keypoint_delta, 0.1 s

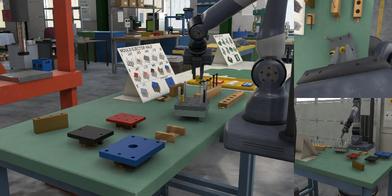R 208 228 1327, 10 88 47, 98 0 -22, 18. Base. Camera 1252, 0 23 97, 100 1 0

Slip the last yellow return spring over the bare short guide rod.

R522505485512500499499500499
